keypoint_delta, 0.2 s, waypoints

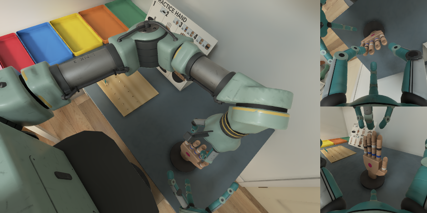R 180 527 32, 16 0 99, 85 50 -14, 142, tips 0 -109 127, 96 55 129, -96 55 129. L 190 444 117, -1 100 0, -66 0 75, 55, tips 0 48 149, 26 -15 146, -26 -15 147. Base. Camera 690, 10 88 46, 99 -11 0

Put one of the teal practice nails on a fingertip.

R500500500500500500500500500t500500500i500500500m500500500 L500500500495500506505500494t500514499i500500500m500499500 B500500500
